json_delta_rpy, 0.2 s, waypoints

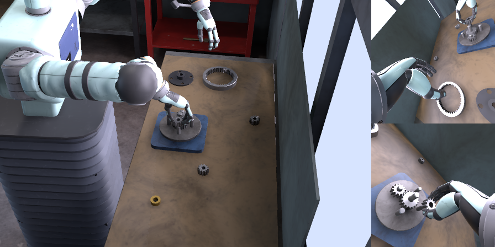R 413 -77 955, 0 0 -100, 99 -12 0, 25, tips 13 20 104, 20 56 105, 5 59 105. L 492 232 1040, 0 0 -100, -63 78 -1, 47, tips 13 -9 105, 20 -69 105, 5 -69 105. Camera 483 -1050 1822, -4 74 -67, 100 5 0

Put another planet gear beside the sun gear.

{"right": {"position": {"x": 0.1, "y": 0.5, "z": -1.0}, "rotation": {"roll": 0.0, "pitch": 0.0, "yaw": 1.5}, "grip": 0.12, "thumb": {"thumb_x": -0.4, "thumb_y": 12.0, "thumb_z": -3.0}, "index": {"index_x": -0.7, "index_y": -4.7, "index_z": -1.1}, "middle": {"middle_x": -0.2, "middle_y": -6.9, "middle_z": -2.1}}, "left": {"position": {"x": 0.1, "y": 0.3, "z": -0.1}, "rotation": {"roll": 0.1, "pitch": 0.0, "yaw": 0.0}, "thumb": {"thumb_x": -0.3, "thumb_y": 0.7, "thumb_z": 0.0}, "index": {"index_x": 0.0, "index_y": -0.5, "index_z": -0.8}, "middle": {"middle_x": 0.0, "middle_y": 0.2, "middle_z": 0.0}}}
